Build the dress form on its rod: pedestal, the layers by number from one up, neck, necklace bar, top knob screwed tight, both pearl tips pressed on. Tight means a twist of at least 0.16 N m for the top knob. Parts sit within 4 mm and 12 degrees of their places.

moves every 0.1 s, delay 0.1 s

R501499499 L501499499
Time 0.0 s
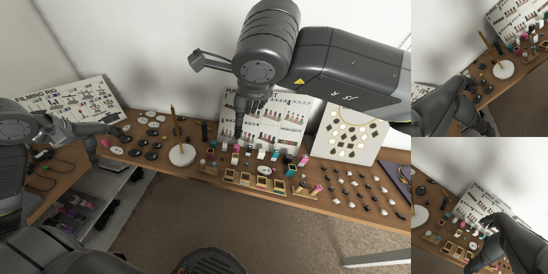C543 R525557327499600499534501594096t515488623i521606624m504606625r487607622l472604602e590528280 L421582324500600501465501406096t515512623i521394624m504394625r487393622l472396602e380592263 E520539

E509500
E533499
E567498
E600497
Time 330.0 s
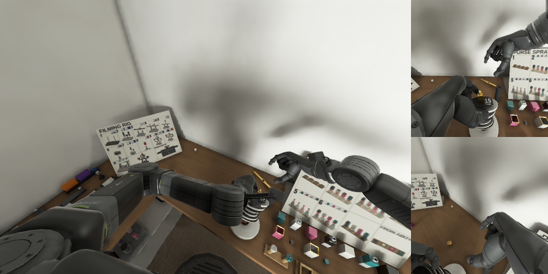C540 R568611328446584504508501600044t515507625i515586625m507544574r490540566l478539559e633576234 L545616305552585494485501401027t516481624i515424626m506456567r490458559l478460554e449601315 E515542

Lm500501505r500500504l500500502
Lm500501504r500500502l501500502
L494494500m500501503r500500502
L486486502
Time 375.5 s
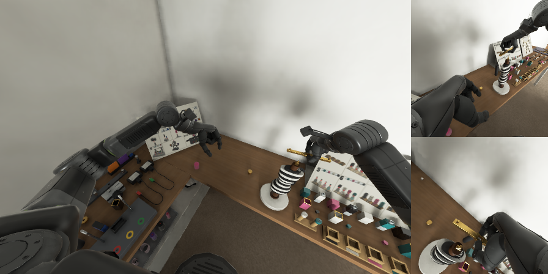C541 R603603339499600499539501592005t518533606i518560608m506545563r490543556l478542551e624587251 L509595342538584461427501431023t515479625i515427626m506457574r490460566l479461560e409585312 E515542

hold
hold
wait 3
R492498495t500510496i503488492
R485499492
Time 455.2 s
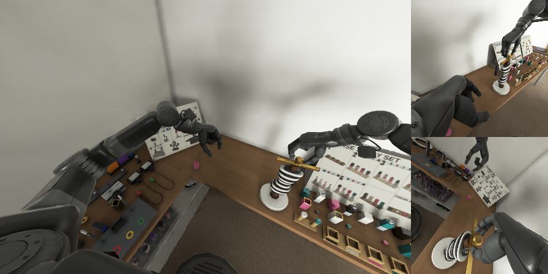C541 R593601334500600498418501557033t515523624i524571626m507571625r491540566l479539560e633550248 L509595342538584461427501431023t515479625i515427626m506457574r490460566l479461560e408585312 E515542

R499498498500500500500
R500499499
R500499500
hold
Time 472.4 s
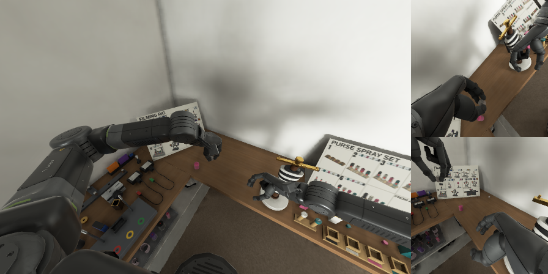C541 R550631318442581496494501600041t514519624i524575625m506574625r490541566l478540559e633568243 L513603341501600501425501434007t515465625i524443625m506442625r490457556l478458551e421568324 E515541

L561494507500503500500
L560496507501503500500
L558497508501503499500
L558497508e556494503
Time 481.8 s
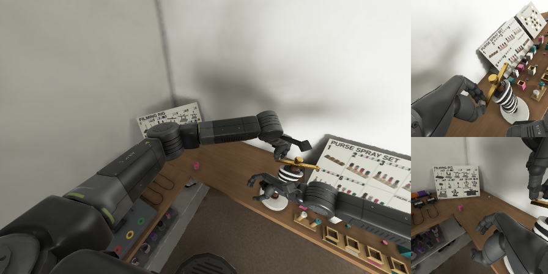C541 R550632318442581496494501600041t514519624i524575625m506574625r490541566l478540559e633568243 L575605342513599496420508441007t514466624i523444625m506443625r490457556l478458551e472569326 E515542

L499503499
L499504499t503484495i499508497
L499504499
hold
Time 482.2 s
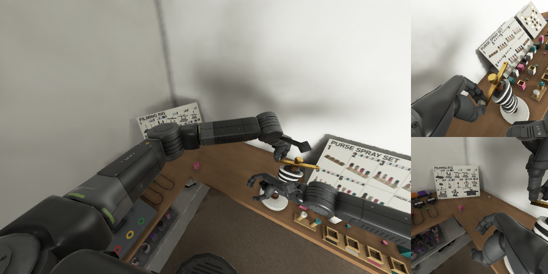C540 R550632318442581496494501600041t514519624i524575625m506574625r490541566l478540559e633568243 L576606342513599496420508441007t515466624i524445625m506443625r490457556l478458551e472569326 E515542

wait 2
Lt501492498i499504499m500504499
Lt499500500i499500500m500501500
Lt500501500i500499500m500499500
Lt500501500i500498500m500498500
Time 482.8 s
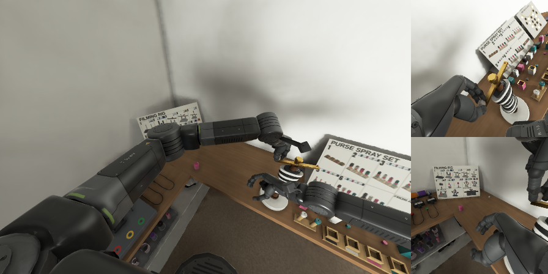C540 R550632318442581496494501600041t514519624i524575625m506574625r490541566l478540559e633568243 L576606342513599496420508441009t514467625i524444625m506443625r490457556l478458551e472569325 E515542

L498501499t500501500i500498500m500497500
Lt500502500i500497500m500497500
Lt501506499i500491500m500493500r500501504l501502502
Lt501504499i500489500l501502503
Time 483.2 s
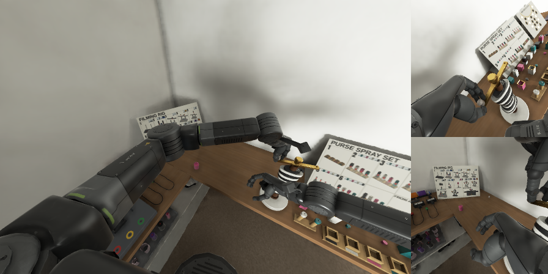C541 R550632318442581496494501600041t514519624i524575625m506574625r490541566l478540559e633568243 L575606342513599496420508441016t514470625i524441624m506438625r490458557l478459552e472569325 E515542

Li500489501r500503504l501502504
Li500492501r500501505l500501505
L499498499i500500501r500501505
L499496499i500503500r500500504l500500503
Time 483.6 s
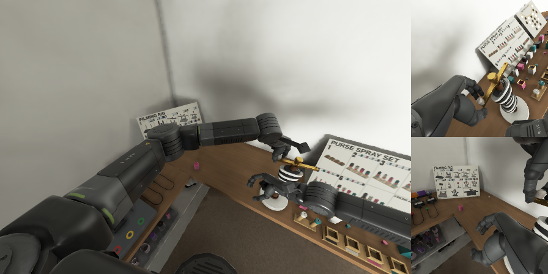C541 R550632318442581496494501600041t514519624i524575625m506574625r490541566l478540559e632568243 L575607342513599496420508440026t515473624i524430625m506434625r490460563l479461557e472569325 E515542

L499493499501500501500i500504500e502493501
L499491499501500503500r500500501l500500501e505488501
L499488499502500504500r500500501
L499484499502500505500
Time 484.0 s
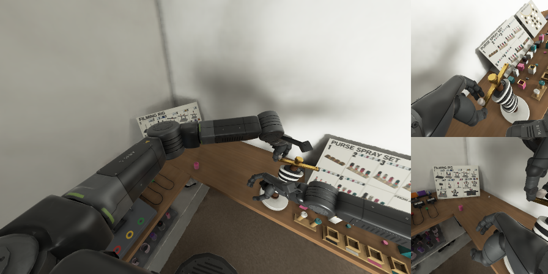C541 R550631318442581496494501600041t514519624i524575625m506574625r490541566l478540559e633568243 L575604341510599496420506441024t515473624i524434625m506434625r490460565l478461559e473565326 E515542

L499480501503500506500
L497475504503500507500e511477498
L496478505502500505500e507477499
L497487504
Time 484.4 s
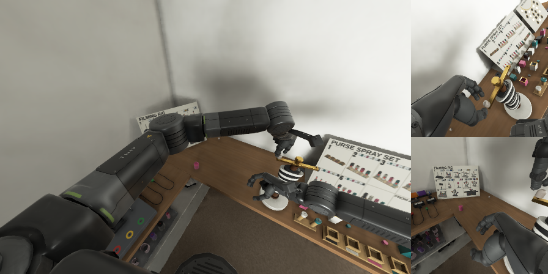C541 R550632318442581496494501600041t514519624i524575625m506574625r490541566l478540559e632568243 L575596343502600500420502441024t515473624i524434625m506434625r490460566l478461559e476557325 E515542

hold
L499498499
hold
hold
hold
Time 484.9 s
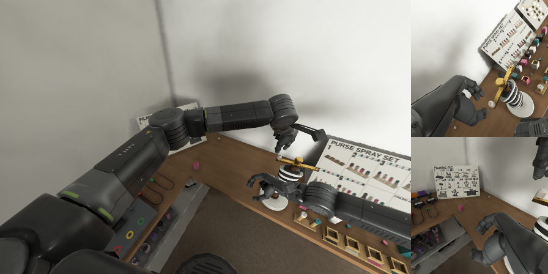C541 R550632318442581496494501600041t514519624i524575625m506574625r490541566l478540559e632568243 L574595343501600500420501441024t515473624i524434625m506434625r490460566l478461559e477557325 E515542

hold
L498499498499500498500t500497501i500505500m500504501
L499499497499500496500
L500500496498500493500t500496500i500505500m500505500
L500500495497500492500t500495500i500505500m500506500
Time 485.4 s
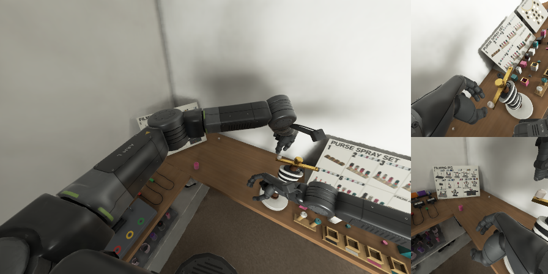C541 R550632318442581496494501600041t514519624i524575625m506574625r490541566l478540559e632568243 L575595342507600498420505441016t515469624i524439625m506439625r490460566l478461559e475558326 E515542

L500500496497500493500t500495500i500505500m500506500
L500500497498500495500t500495500i500505500m500505500
L500506498t500495500i500506500m500506500
L500513498t500495500i500506500m500506500
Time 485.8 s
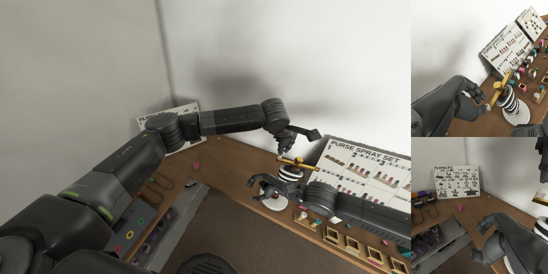C541 R550632318442581496494501600041t514519624i524575625m506574625r490541566l478540559e633568243 L576596341513599496420508440004t515464625i524445626m506445626r490460566l478461559e473562326 E515542

L499513498t500495500
L498508499t500495500
L498505500t500496499i499503499m500502499l501500500
L498506500t501490496i499506498m500505497r500500498l501500499
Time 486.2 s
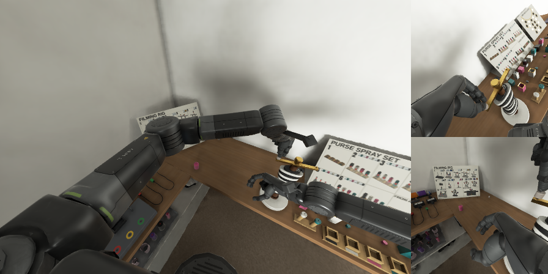C541 R550632318442581496494501600041t514519624i524575625m506574625r490541566l478540559e633568243 L576601341513599496420508440000t515459625i524449626m506449626r490460566l479461559e472564326 E515542

L498506500t501484494i498508497m499508496r500500497l501500497
L497506500i498509497m499509496
L498506500t501490497i498505499m500506498r500500497l501500497
L499508499t501494498i499503499m501504498r500500497l500499498
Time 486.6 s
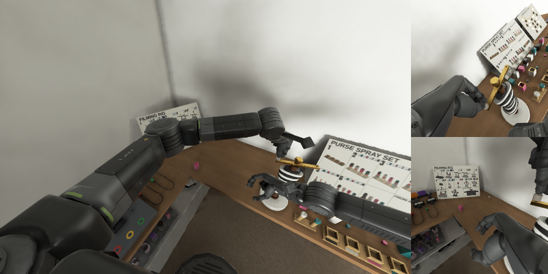C540 R550632318442581496494501600041t514519624i524575625m506574625r490541566l478540559e633568243 L576602342513599496420508440000t515459625i523452625m506451625r490460562l479461556e472565326 E515542

L500509499r500499498
L500509498l500499500
L500509498
Lm499504499
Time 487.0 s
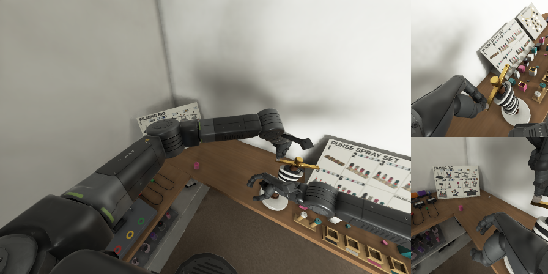C540 R550632318442581496494501600041t514519624i524575625m506574625r490541566l478540559e633568244 L576603342514599496420509440000t515460625i524452625m507450625r490459561l479460555e473566326 E515542

L499508498
hold
hold
hold
hold
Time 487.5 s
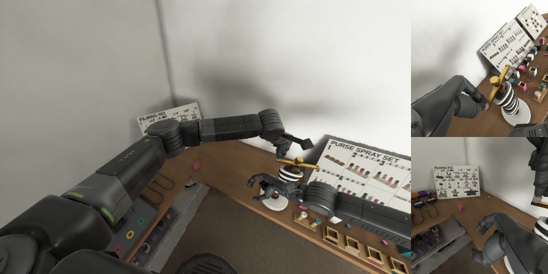C540 R550632318442581496494501600041t514519624i524575625m506574625r490541566l478540559e633568244 L576603342513599496420509440000t515460625i524452625m506450625r490459561l479460555e473566326 E515542

Lr500500501
hold
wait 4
L499503498
L498497498500500501500
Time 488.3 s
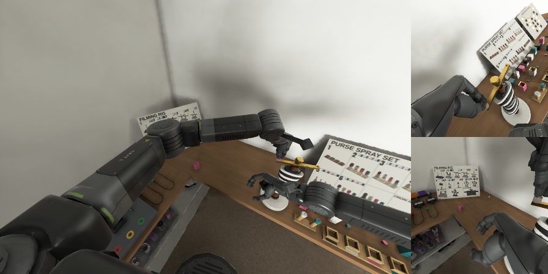C540 R550632318442581496494501600041t514519624i524575625m506574625r490541566l478540559e633568244 L576603342513599496420508440000t515459625i524452625m506450625r490459562l479460555e473566326 E515542

L499491499501500503500e504488501
L499485499502500505500
L498479501503500508500t501494498i499500499m500501499l500501501
L497477503503500509500r500500501e513473497
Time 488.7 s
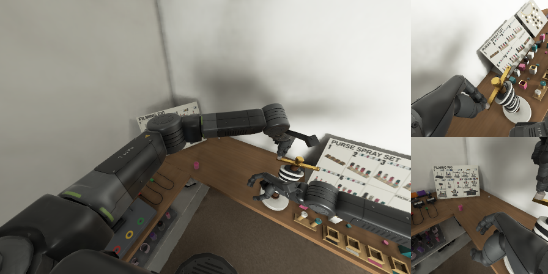C541 R550631318442581496494501600041t514519624i524575625m506574625r490541566l478540559e633568243 L576596342505600499420503441000t515459624i523452625m506451625r490459562l479460556e475559326 E515542

L498484502502500506500t501492497i499501499m500502498e510479497
L498493502501500503500t501490497i500502499m500503498r500500499
Lt502488496i499503499m500504498l501499499
Lt502486495i499504498m499505497r500499498l501499498
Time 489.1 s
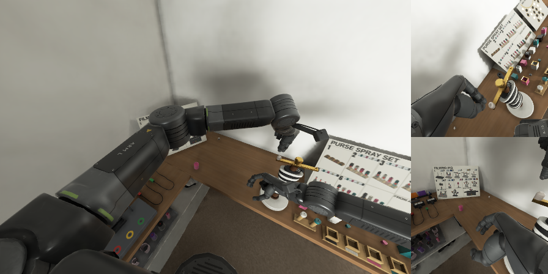C541 R550632318442581496494501600041t514519624i524575625m506574625r490541566l478540559e632568243 L575595343500600500420500441000t515459624i523452625m507451625r490459561l479460556e477555325 E515541

Lt502488496i499503499m499504498r500499498
Lt502487495i499504498m499505497r500499498
Lt502485494i499505497m500506497l500499499
Lt502484494r500499498l500499498
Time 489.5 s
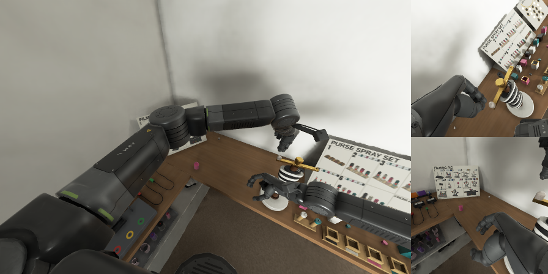C541 R550632318442581496494501600041t514519624i524575625m506574625r490541566l478540559e632568243 L575595343500600500419500441000t515457624i524451625m506451625r490458560l479459554e477555325 E515542

Lt502482492i497508496m499508495r499499498
Lt502482492m499508495r499499498l500500498
Lr500499498
L499499497500500497500m499508496l500499499
L499500494498500493500m498508496
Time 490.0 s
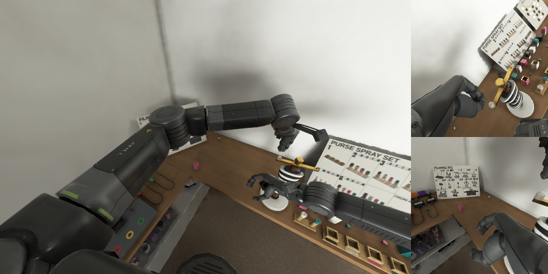C541 R550632318442581496494501600041t514519624i524575625m506574625r490541566l478540559e632568243 L575595343502600500419501441000t515456623i523450625m507451624r490457557l478459551e477555325 E515542

L499500493497500491500
L499500494497500492500
L499503495498500494500
L499510497
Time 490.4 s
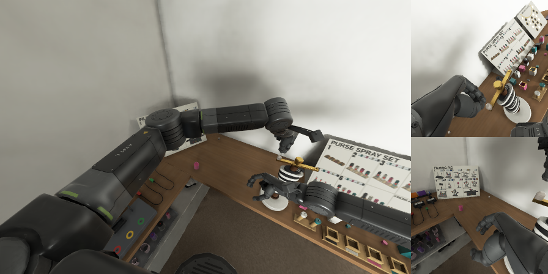C541 R550632318442581496494501600041t514519624i524575625m506574625r490541566l478540559e633568243 L576596341512599497420508441000t515456623i523450625m506451624r490457557l478458551e473559327 E515542

L499513498
L498511499
L498507500
L497505501
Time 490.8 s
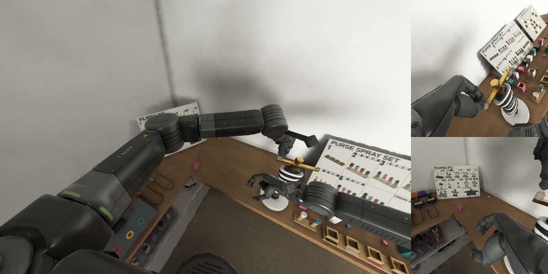C541 R550632318442581496494501600041t514519624i524575625m506574625r490541566l478540559e632568243 L576600341513599496420508441000t515456623i523450625m506451624r490457557l478458551e472562326 E515542

L497504501
L497505500
L498505500
L499506500
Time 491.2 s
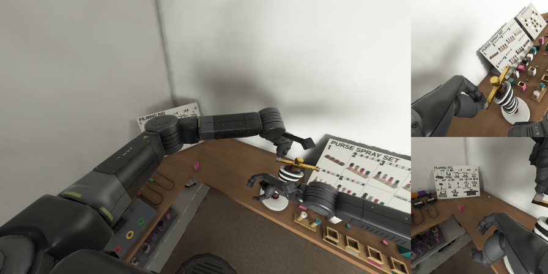C541 R550632318442581496494501600041t514519624i524575625m506574625r490541566l478540559e633568243 L575602341513599496420508441000t515456623i523450625m506451624r490457557l478458551e472564326 E515542

L500506500
L500508500t502488495i499509497m500507497
L501509500t501493498i500506499m500504499r500501501l500501501
Lt501495499i499505499r500501502l501501502
